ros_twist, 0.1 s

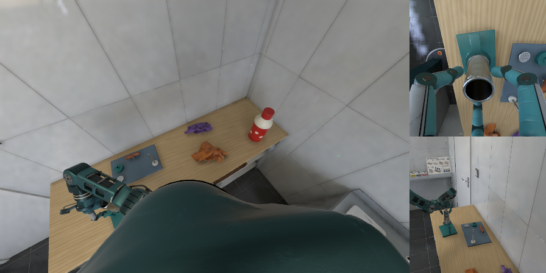R 334 392 196, 0 1 -100, 94 -35 0, 57, tips 0 -38 153, 32 18 152, -32 18 152. Base. Camera 96 -23 923, 52 -18 -84, -32 -95 0

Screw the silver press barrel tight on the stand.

twist: {linear: {x: -0.004, y: 0.001, z: 0.001}, angular: {x: 0.01, y: 0.00, z: 0.29}}
gripper: {position: 0.052}
thumb: {thumb_x: 0.000, thumb_y: 0.048, thumb_z: 0.002}
index: {index_x: -0.032, index_y: -0.024, index_z: 0.009}
middle: {middle_x: 0.033, middle_y: -0.023, middle_z: 0.009}
cmd_vel: {linear: {x: 0.000, y: 0.000}, angular: {z: 0.00}}
